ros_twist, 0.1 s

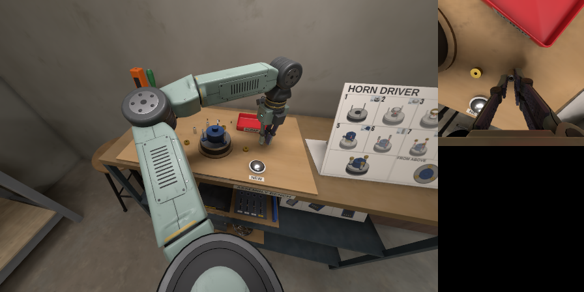R 666 -170 52, 0 0 -100, 38 -93 0, 12. Base. Camera 238 1 437, 71 1 -70, 2 -100 0

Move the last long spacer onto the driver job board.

twist: {linear: {x: 0.000, y: -0.004, z: -0.017}, angular: {x: 0.00, y: 0.00, z: 0.00}}
gripper: {position: 0.008}
cmd_vel: {linear: {x: 0.000, y: 0.000}, angular: {z: 0.00}}
